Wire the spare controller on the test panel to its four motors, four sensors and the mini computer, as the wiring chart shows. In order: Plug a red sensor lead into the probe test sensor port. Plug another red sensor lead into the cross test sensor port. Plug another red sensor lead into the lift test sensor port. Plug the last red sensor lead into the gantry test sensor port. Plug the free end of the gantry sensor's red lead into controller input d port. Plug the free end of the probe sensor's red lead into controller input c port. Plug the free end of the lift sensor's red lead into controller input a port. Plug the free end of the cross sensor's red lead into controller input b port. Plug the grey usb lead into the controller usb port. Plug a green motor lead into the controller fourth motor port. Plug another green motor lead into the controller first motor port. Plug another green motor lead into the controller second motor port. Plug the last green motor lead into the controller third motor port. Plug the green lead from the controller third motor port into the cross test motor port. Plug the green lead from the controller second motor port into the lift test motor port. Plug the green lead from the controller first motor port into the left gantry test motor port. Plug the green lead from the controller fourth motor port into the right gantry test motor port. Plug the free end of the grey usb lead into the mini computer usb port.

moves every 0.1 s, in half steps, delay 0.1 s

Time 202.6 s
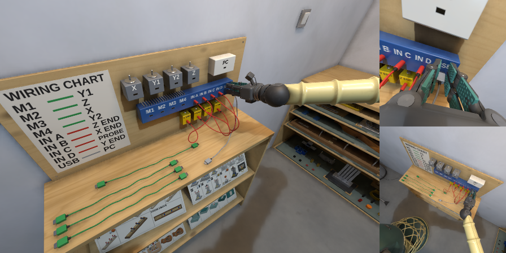C540 R548599434449529581584499554019e683551338

R492500509
R491500511
R490500513
R491500511
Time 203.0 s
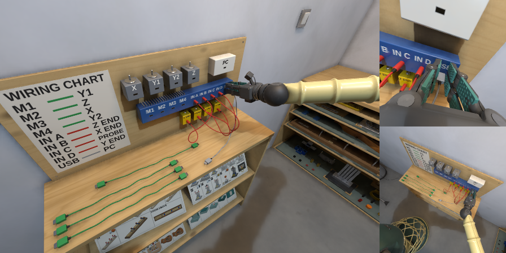C540 R548599435449529581584499554019e682550339

R492500509
R491500511
hold
hold
R493500508
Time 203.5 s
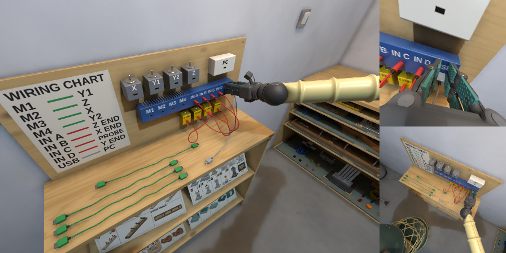C540 R548599436449530580584499554019e682550339

R495500504
R497500501
R499500497
R500500496
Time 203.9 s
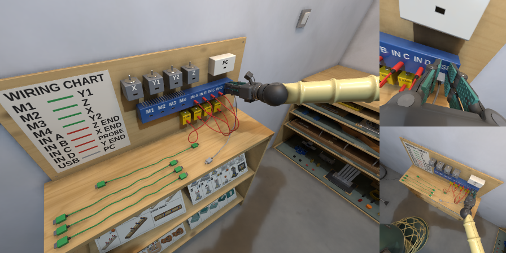C540 R548599435449529581584499554019e682551339

hold
hold
R501498494498500499517
hold
